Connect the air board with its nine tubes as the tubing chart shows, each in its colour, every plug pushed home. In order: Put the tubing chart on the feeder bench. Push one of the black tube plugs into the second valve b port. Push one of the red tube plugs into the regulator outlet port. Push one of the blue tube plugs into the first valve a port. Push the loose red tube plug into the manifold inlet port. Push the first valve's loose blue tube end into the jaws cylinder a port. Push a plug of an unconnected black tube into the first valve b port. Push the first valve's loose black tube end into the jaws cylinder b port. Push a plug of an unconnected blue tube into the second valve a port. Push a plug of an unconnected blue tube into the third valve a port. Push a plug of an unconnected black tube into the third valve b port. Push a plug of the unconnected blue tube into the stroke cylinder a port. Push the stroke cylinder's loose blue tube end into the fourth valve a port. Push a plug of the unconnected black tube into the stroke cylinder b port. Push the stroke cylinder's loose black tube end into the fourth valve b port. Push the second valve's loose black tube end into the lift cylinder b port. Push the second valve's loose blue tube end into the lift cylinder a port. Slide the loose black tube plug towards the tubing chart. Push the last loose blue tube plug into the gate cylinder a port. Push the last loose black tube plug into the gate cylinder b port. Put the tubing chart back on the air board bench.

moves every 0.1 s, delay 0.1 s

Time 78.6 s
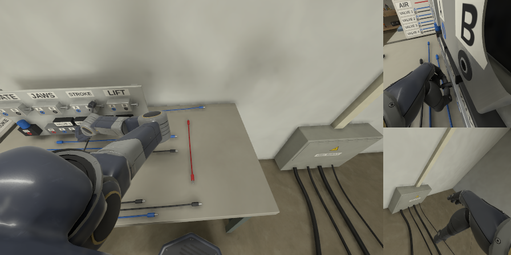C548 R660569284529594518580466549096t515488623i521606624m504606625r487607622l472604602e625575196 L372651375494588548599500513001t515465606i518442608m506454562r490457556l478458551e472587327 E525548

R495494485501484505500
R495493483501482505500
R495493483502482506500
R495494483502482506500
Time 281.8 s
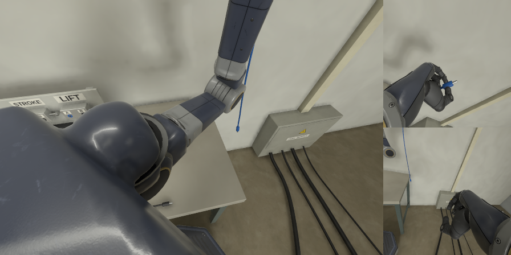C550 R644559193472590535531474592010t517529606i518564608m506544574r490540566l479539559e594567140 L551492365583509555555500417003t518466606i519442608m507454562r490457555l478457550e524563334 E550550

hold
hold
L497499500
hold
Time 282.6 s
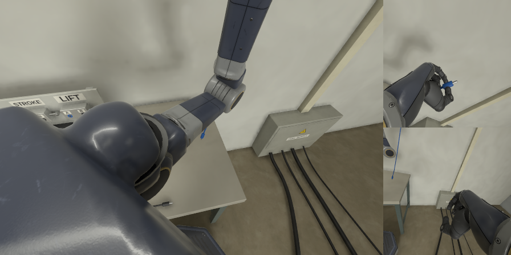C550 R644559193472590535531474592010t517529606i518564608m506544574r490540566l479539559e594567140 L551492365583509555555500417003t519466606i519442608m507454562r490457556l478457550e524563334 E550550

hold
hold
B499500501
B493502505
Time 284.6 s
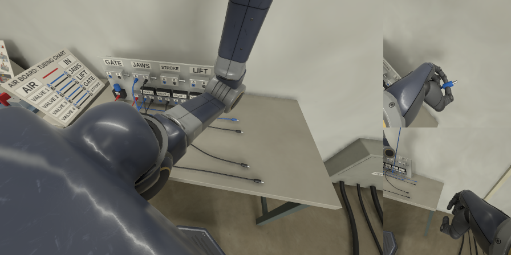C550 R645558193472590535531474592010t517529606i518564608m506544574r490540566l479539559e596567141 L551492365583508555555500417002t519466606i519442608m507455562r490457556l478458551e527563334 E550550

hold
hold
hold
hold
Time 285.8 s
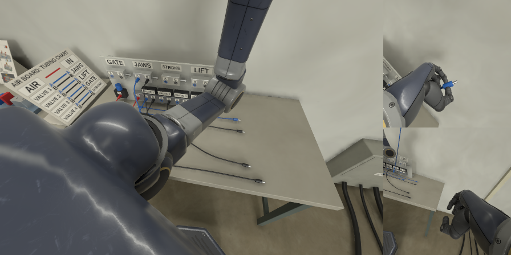C550 R644559193472590535531474592010t517529606i518564608m506544574r490540566l479539559e594567140 L551492365583509555555500417002t519466606i519442608m507455563r490457556l478458551e524563334 E550550

hold
hold
hold
hold
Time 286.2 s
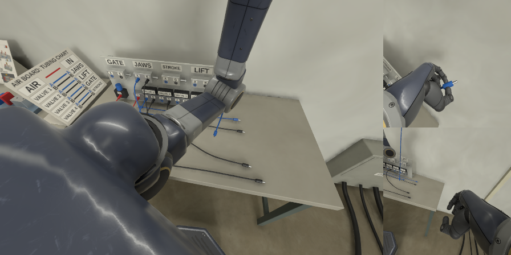C550 R644559193472590535531474592010t517529606i518564608m506544574r490540566l479539559e594567140 L551492365583509555555500417002t519466606i519442608m507455563r490457556l478458551e524563334 E550550

hold
hold
hold
hold
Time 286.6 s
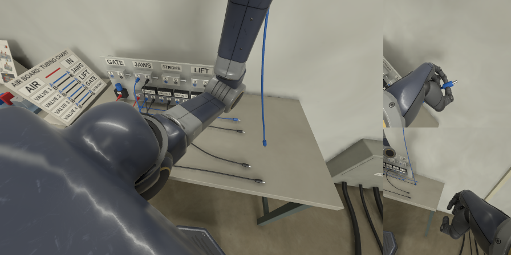C550 R644559193472590535531474592010t517529606i518564608m506544574r490540566l479539559e594567140 L551492365583509555555500417002t519466606i519442608m507455563r490457556l478458551e524563334 E550550

hold
hold
hold
Lt502491497
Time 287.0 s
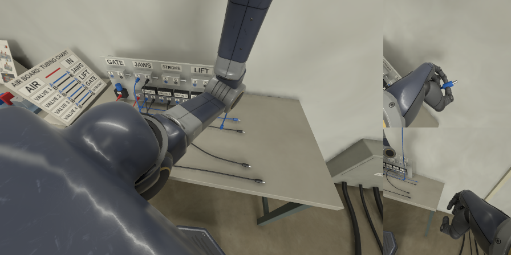C550 R644559193472590535531474592010t517529606i518564608m506544574r490540566l479539559e594567140 L551492365583509555555500417002t519466606i519442608m507455563r490457556l478458551e524563334 E550550

hold
hold
hold
hold
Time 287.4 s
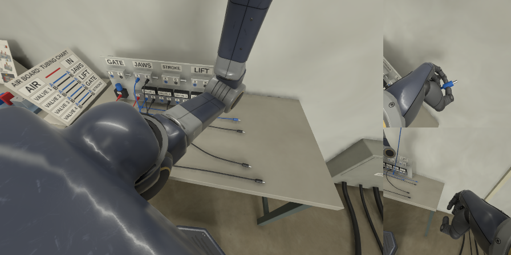C550 R644559193472590535531474592010t517529606i518564608m506544574r490540566l479539559e594567140 L551492365583509555555500417003t519466607i519442608m507455563r490457556l478458551e524563334 E550550

hold
hold
hold
hold
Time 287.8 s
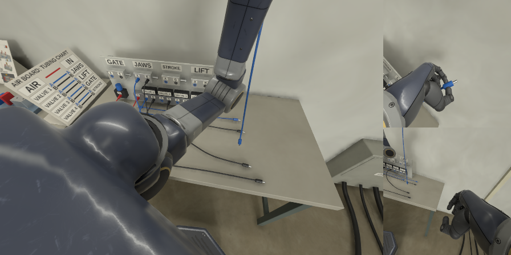C550 R644559193472590535531474592010t517529606i518564608m506544574r490540566l479539559e594567140 L551492365583509555555500417003t519467607i519443607m507455563r490457556l478458551e524563334 E550550

hold
hold
hold
hold
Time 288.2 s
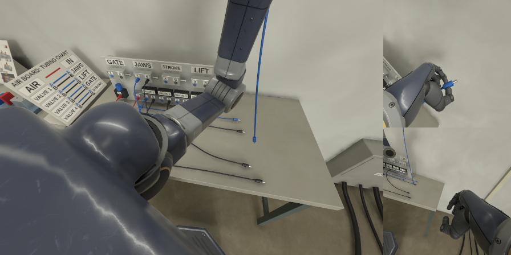C550 R644559193472590535531474592010t517529606i518564608m506544574r490540566l479539559e594567140 L551492365583509555555500417003t519467607i519443607m507455563r490457556l478458551e524563334 E550550

hold
hold
hold
hold
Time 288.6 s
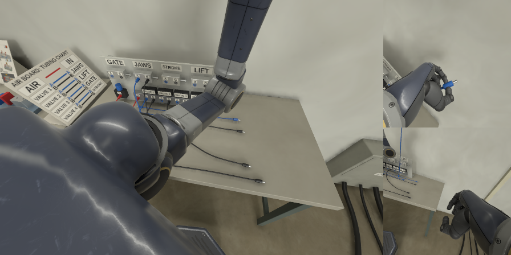C550 R644559193472590535531474592010t517529606i518564608m506544574r490540566l479539559e594567140 L551492365583509555555500417003t519467607i519443607m507455563r490457556l478458551e524563334 E550550

Lt501490495
hold
hold
hold
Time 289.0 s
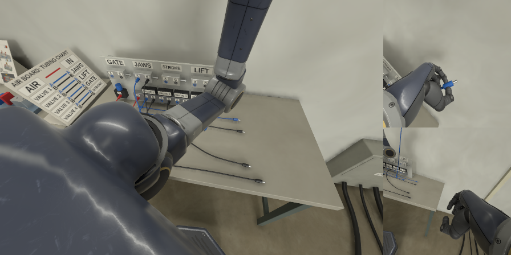C550 R644559193472590535531474592010t517529606i518564608m506544574r490540566l479539559e594567140 L551492365583509555555500417002t519466606i519443607m507455563r490457556l478458551e524563334 E550550

hold
hold
hold
hold
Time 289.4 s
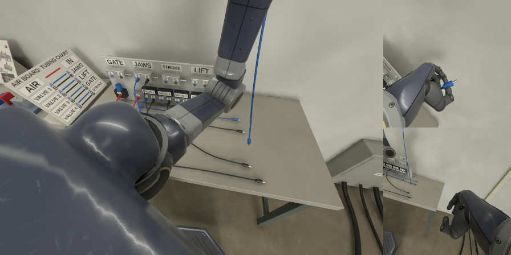C550 R644559193472590535531474592010t517529606i518564608m506544574r490540566l479539559e594567140 L551492365583509555555500417002t519466606i519443607m507455563r490457556l478458551e524563334 E550550

hold
hold
hold
hold
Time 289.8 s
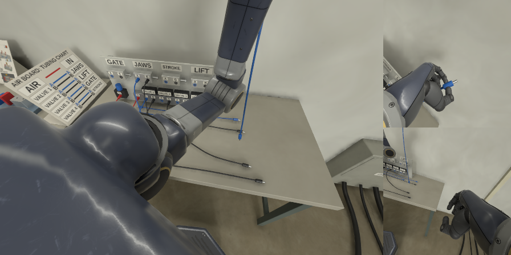C550 R644559193472590535531474592010t517529606i518564608m506544574r490540566l479539559e594567140 L551492365583509555555500417002t519466606i519443607m507455563r490457556l478458551e524563334 E550550

hold
hold
hold
hold
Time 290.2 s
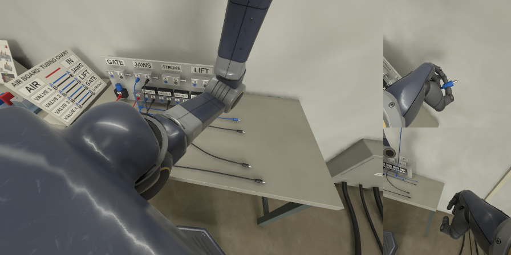C550 R644559193472590535531474592010t517529606i518564608m506544574r490540566l479539559e594567140 L551492365583509555555500417002t519466606i519443607m507455563r490457556l478458551e524563334 E550550

hold
hold
hold
hold
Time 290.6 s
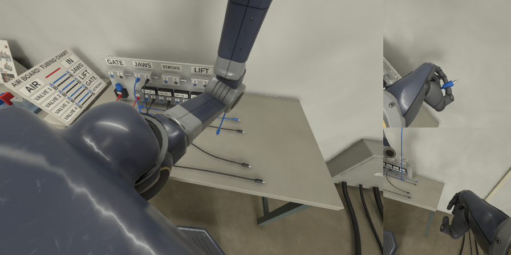C550 R644559193472590535531474592010t517529606i518564608m506544574r490540566l479539559e594567140 L551492365583509555555500417002t519466606i519443607m507455563r490457556l478458551e524563334 E550550

hold
hold
hold
hold
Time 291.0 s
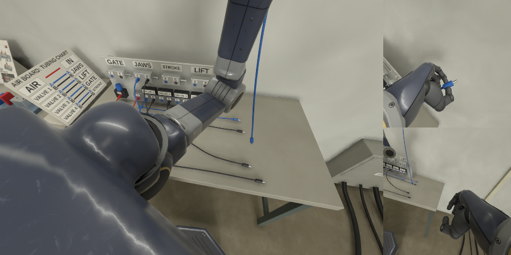C550 R644559193472590535531474592010t517529606i518564608m506544574r490540566l479539559e594567140 L551492365583509555555500417002t519466606i519443607m507455563r490457556l478458551e524563334 E550550

hold
hold
hold
hold
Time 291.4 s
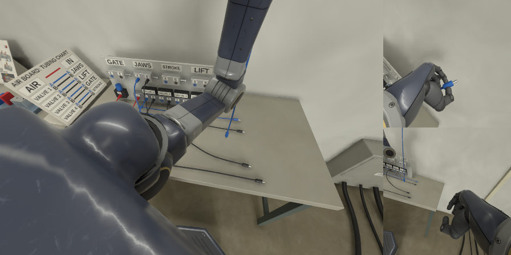C550 R644559193472590535531474592010t517529606i518564608m506544574r490540566l479539559e594567140 L551492365583509555555500417002t519466606i519443607m507455563r490457556l478458551e524563334 E550550

hold
hold
hold
hold
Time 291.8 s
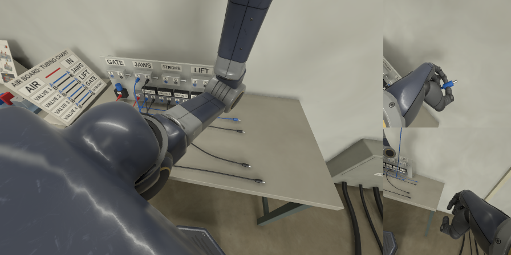C550 R644559193472590535531474592010t517529606i518564608m506544574r490540566l479539559e594567140 L551492365583509555555500417002t519466606i519443607m507455563r490457556l478458551e524563334 E550550

hold
hold
hold
hold
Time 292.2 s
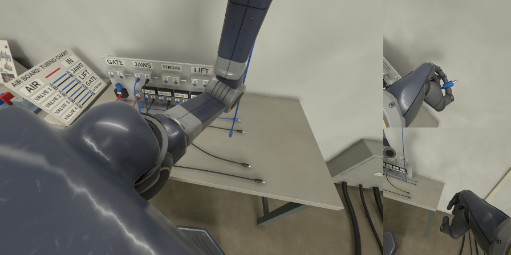C550 R644559193472590535531474592010t517529606i518564608m506544574r490540566l479539559e594567140 L551492365583509555555500417002t519466606i519443607m507455563r490457556l478458551e524563334 E550550

hold
hold
hold
hold
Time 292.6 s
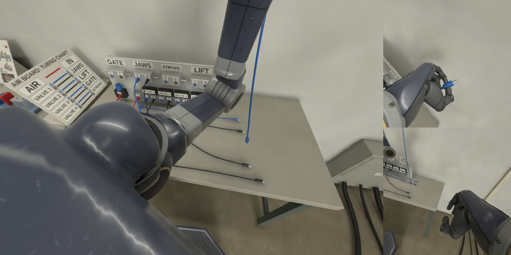C550 R644559193472590535531474592010t517529606i518564608m506544574r490540566l479539559e594567140 L551492365583509555555500417002t519466606i519443607m507455563r490457556l478458551e524563334 E550550

hold
hold
hold
hold
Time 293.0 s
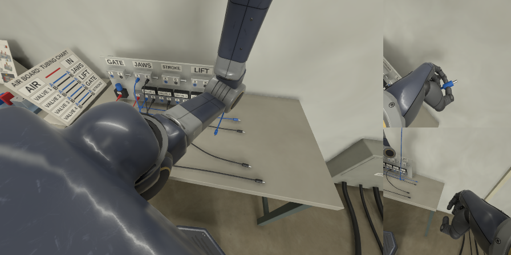C550 R644559193472590535531474592010t517529606i518564608m506544574r490540566l479539559e594567140 L551492365583509555555500417002t519466606i519443607m507455563r490457556l478458551e524563334 E550550

hold
L509505498500501500500
L523512495500503500500
L535518491499504501500
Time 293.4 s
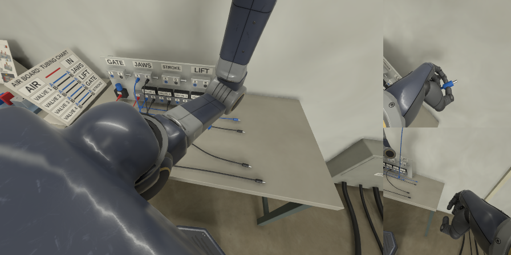C550 R644559193472590535531474592010t517529606i518564608m506544574r490540566l479539559e594567140 L554493364584509554554500416002t519466606i519443607m507455563r490457556l478458551e525564333 E550550

L543521489499505501500
L545523488500505501500
L543525488500504501500e507521486
L536530488499502502500e504521488
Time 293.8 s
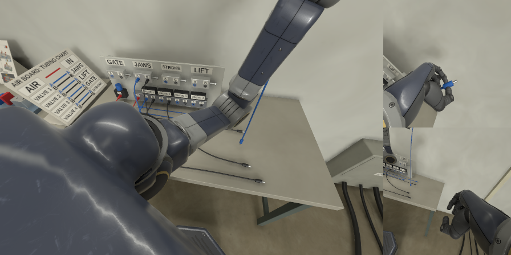C550 R644559193472590535531474592010t517529606i518564608m506544574r490540566l479539559e594567140 L574504359587511548548500412002t519466606i519443607m507455563r490457556l478458551e529573327 E550550

L523534490498498503500e502522489
L493530497497493503500e496518496
L464522505497488503500e490513504
L450517511497486504500t501488493i501511494e488510507
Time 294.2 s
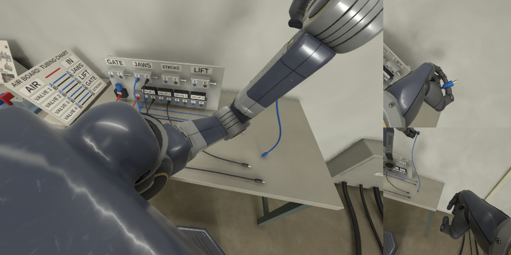C550 R644559193472589535531474592010t517529606i518564608m506544574r490540566l479539559e594567140 L578517356583516554554500416002t519466606i519443607m507455563r490457556l478458551e529582323 E550550

L448516512496487504500t502485492i502513493e494512499
L451519512495487504500t502483490i503515491e501517489
L455524511494487505500t502482490i504517490e504521482
L460529511493488506500t502480488i504518488e504523478
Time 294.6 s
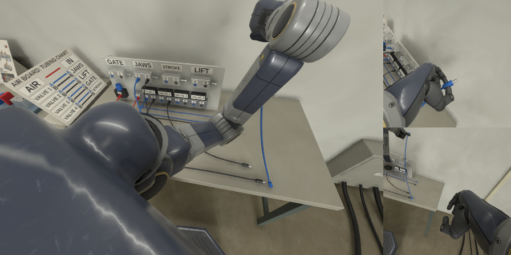C550 R644559193472590535531474592010t517529606i518564608m506544574r490540566l479539559e594567140 L557526362570524568570499429002t520466606i518442607m507455563r490457556l478458551e527588322 E550550

L463534512492489507500t502479488i505519487e502524476
L465539514491489507500e500526474
L468543515491489507500e499526471
L471544514490490507500e499523470
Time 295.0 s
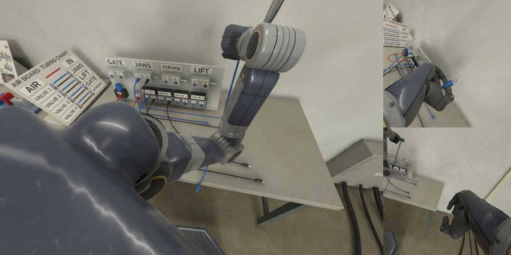C550 R644559193472590535531474592010t517529606i518564608m506544574r490540566l479539559e594567140 L542540367557537574580498440001t520465606i518443607m507455563r490457556l478458551e527599312 E550550

L473544512490491506500e498520472
L473543512490492506500e491519482
L473543514491493506500
L470542515491493505500
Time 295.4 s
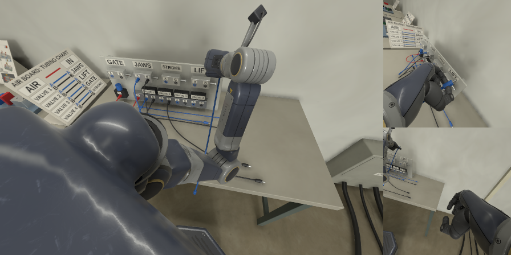C550 R644559193472590535531474592010t517529606i518564608m506544574r490540566l479539559e594567140 L530561372542553573587498451001t520465606i518443607m507455563r490457556l478458551e525608301 E550550

L468541515492493504500t501484491i504516490m500499499r500500499l501500499
L466538515493494504500
L464537516493494503500t500488494i502513493
L462536516494494503500t500491496i502510495
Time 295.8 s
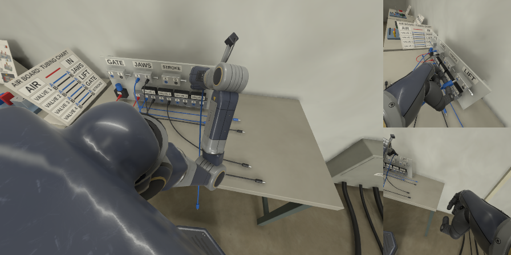C550 R644559193472590535531474592010t517529606i518564608m506544574r490540566l479539559e594568140 L514582380530565570592499461002t520465606i518443607m507454562r490457555l478458550e515617299 E550550

L461536516495495502500t500492496
L460534517495496501500i497510494
L459531518495496501500t502488494i501512493l500500501
L460532517495496501500t502486493i503513492m500501501
